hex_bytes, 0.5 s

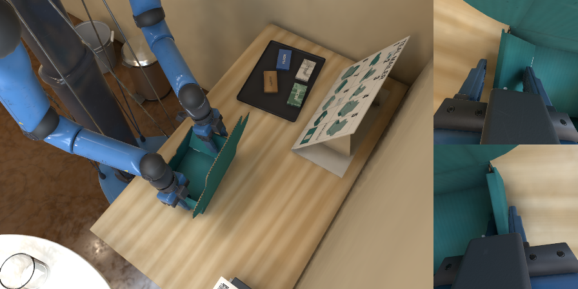R -143 1091 367, 33 93 -17, -46 0 -89, 13. L -39 1050 571, 32 93 -17, -45 0 -89, 61. Base. Camera 1912, -4 88 47, 100 4 0

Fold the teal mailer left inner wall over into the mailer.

800800800800800800F517DC7DC8948068297F1C1A800800800
